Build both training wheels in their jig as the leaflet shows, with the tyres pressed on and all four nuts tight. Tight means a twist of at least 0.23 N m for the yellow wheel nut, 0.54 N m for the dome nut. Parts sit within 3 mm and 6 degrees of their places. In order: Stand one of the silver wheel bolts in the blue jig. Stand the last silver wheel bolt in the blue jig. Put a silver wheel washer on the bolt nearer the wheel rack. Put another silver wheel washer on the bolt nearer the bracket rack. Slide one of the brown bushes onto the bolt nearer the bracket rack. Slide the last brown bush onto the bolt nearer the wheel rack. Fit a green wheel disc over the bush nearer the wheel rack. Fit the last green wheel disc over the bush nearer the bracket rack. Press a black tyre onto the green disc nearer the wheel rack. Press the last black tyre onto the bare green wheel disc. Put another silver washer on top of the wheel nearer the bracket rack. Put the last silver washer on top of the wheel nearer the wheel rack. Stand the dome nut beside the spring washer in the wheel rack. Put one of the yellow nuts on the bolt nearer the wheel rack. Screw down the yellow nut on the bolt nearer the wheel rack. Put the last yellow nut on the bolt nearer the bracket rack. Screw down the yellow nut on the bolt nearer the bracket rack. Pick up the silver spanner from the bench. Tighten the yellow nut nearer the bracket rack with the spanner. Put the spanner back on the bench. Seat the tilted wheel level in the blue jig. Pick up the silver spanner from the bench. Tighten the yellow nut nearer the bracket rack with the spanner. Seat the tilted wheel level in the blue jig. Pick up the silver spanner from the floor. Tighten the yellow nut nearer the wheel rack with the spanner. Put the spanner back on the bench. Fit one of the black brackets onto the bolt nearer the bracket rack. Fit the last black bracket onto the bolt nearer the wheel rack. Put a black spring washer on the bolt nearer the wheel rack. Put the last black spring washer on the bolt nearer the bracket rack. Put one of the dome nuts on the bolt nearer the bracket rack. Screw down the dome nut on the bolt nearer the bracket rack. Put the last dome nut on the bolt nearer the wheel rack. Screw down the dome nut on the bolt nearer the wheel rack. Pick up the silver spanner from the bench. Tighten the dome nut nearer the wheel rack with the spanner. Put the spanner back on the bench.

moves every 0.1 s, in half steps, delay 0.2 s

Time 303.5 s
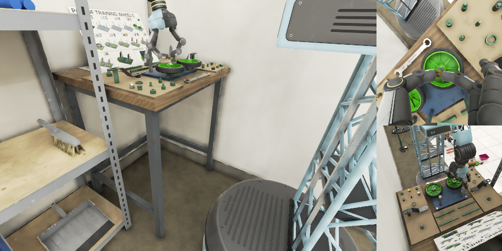C529 R482529455522596484404518479010t500482658i530600674m500515660r470600673e527369430

hold
Rt500496500m500503500
Rt500493500i500507495m500507500r500508496
Rt500491500i500514491m500509500r500515491
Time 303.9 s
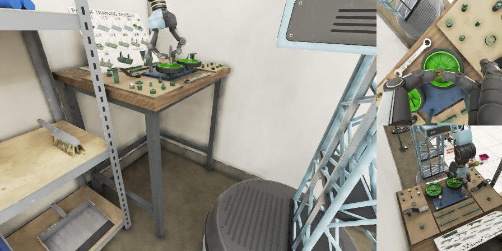C529 R482529455522596484404518479013t500480658i530602673m500517660r470600673e527369430

Rt500493500i500516489m500508500r500518489
Rt500496500i500514490r500514490
Ri500510492r500510492
Ri500507494r500506494
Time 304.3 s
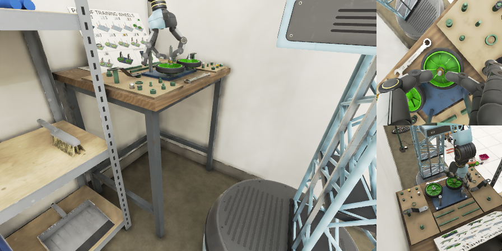C529 R482529455522596483404518479030t500472658i530615665m500525660r470616664e527369430

Ri500505496r500504496
hold
hold
R500486500r500501499
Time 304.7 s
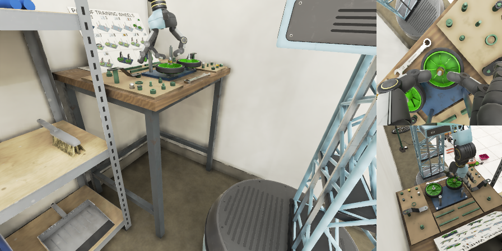C529 R482529455522596484404518479032t500471658i530625657m500527660r470623658e527369430

R500474500500498500500t500499500m500502500
R500472500503486505500t500496500m500504500
R500484498505474507500t500499500m500502500
R500488498506466509500t500496500m500504500
